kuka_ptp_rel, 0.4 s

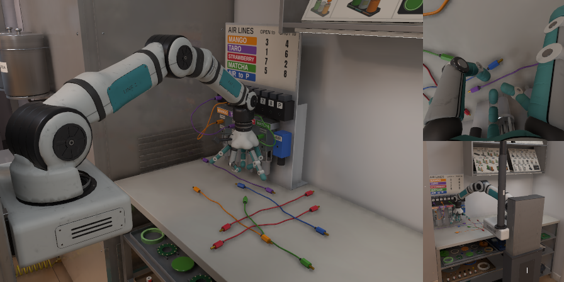R joints -19 65 56 0 59 7, 728 233 70, 1 0 -100, 98 22 1, 27, tips 0 -22 133, 113 -37 129, 13 17 132, -13 17 133, -113 -37 129. Torso joints 764. Base. Camera -85 -710 594, 55 77 -32, 81 -58 0

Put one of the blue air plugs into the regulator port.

PTP_REL {A1 -0.03, A2 5.42, A3 -2.28, A4 -0.03, A5 -3.25, A6 0.85}
GRIP(27.4)
